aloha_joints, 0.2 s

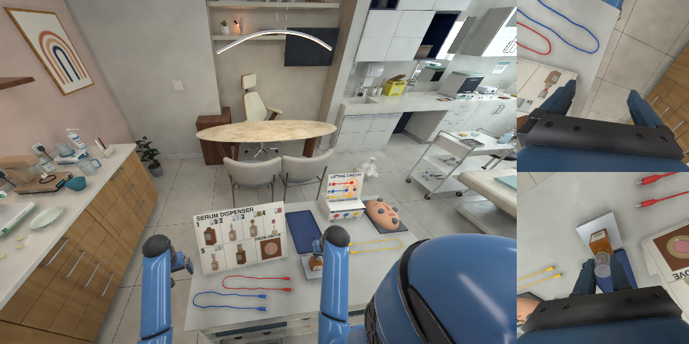R joints 32 -8 124 2 -105 -9, 361 -385 150, 17 -8 -98, 39 92 0, 28. L joints -3 8 106 0 -114 3, 471 197 144, 0 0 -100, 0 100 0, 94. Torso joints 843. Base. Camera 112 -26 900, 74 -24 -63, -31 -95 0
[-0.047, 0.136, 1.852, 0.000, -1.988, 0.047, 1.00, 0.561, -0.143, 2.168, 0.029, -1.835, -0.151, 0.30, 0.843, 0.000, 0.000, 0.000]

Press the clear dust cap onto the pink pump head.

[-0.047, 0.136, 1.852, 0.000, -1.988, 0.047, 1.00, 0.565, -0.144, 2.164, 0.030, -1.831, -0.154, 0.19, 0.843, 0.000, 0.000, 0.000]
